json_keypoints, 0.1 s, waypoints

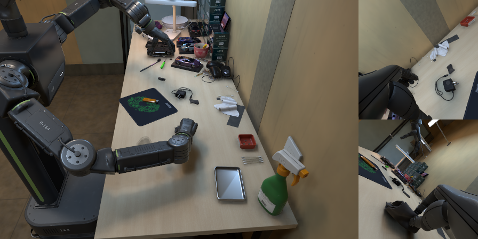R 620 -152 35, 18 57 -80, 25 76 60, 0, tips 12 32 105, 13 47 106, 5 38 54, -9 35 48, -18 35 44. L 538 182 206, 0 0 -100, -100 0 0, 81, tips 13 10 103, 18 -89 104, 3 -90 105, -11 -90 102, -24 -88 86. Camera 538 -867 696, 6 76 -64, 100 -7 0
{"right": {"points": [598.5, -221.2, 131.0, 618.0, -159.8, 29.2, 623.0, -144.7, 41.3], "thumb": [11.5, 31.6, 105.4], "index": [13.3, 46.9, 106.4], "middle": [5.4, 37.7, 54.2], "ring": [-8.8, 35.4, 48.2], "little": [-18.2, 34.8, 43.8]}, "left": {"points": [538.6, 182.3, 325.6, 488.1, 182.3, 205.7, 588.7, 182.3, 205.5], "thumb": [12.6, 10.3, 103.3], "index": [17.7, -89.0, 104.3], "middle": [3.3, -89.5, 105.2], "ring": [-10.6, -90.1, 102.1], "little": [-23.7, -87.9, 85.7]}}

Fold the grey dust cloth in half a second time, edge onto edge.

{"right": {"points": [600.8, -217.2, 127.8, 613.7, -175.1, 15.7, 619.3, -158.1, 24.5], "thumb": [12.9, 43.1, 101.8], "index": [15.3, 35.1, 102.3], "middle": [5.5, 37.7, 54.2], "ring": [-9.0, 35.5, 48.0], "little": [-17.6, 34.0, 44.5]}, "left": {"points": [538.5, 182.3, 325.2, 488.1, 182.4, 205.2, 588.7, 182.4, 205.2]}}
